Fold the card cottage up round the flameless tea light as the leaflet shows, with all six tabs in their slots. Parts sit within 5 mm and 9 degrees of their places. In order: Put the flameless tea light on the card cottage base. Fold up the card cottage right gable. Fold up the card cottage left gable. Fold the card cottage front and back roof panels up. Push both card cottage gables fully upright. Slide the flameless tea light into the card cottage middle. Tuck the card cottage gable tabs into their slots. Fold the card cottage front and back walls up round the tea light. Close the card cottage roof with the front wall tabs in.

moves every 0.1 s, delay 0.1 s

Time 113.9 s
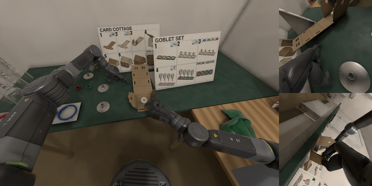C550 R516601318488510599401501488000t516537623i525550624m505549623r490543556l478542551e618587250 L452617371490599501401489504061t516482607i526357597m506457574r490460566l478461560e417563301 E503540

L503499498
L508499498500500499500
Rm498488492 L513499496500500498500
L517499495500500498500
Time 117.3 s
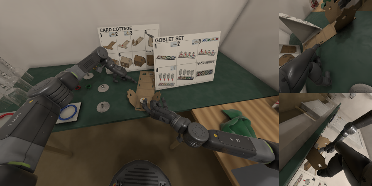C550 R516601318488510599401501488077t515500625i524591625m506592625r490540563l479539558e618587250 L465618369496600500400496504061t516482607i527356596m506457574r490460566l478461560e419565301 E503540

Rr500500502l500500501 Li500500501
R500499499
R501499499
R501499499499500500500 Li500499498
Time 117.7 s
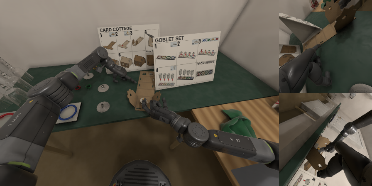C550 R516601318488510599401501488081t515499625i524594625m506594625r490540566l479539559e618587249 L465618369496600500400496504061t516482607i527357597m506457574r490460566l478461560e419565301 E503540

R502498499497500500500
R501498499495500500500 Li500499499
R501498499494500499500 Li500500501
R501498499493500499500
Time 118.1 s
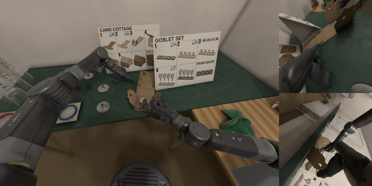C550 R516601318488514598401500488081t515499625i524594625m506594625r490540566l479539560e619585250 L465618369496600500400496504061t516482607i527355595m506457574r490460566l478461560e419565301 E503540

R501499499493500499500 Li500499498
R500500499494500500500 Li500499498
R500499498494500500500
R500499499494500499500 Li500498498
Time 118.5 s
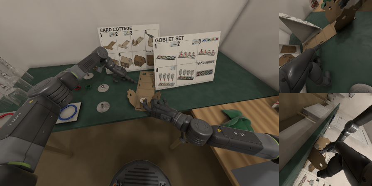C550 R517601318488523597401500488081t515499625i524594625m506594625r490540566l479539560e620581252 L465618369496600500400496504061t516482607i527356597m506457574r490460566l478461560e419565301 E503540

R500499499494500499500 Li500498498
R500500499494500499500
R500500499493500500500 Li500499498
R500500499493500500500
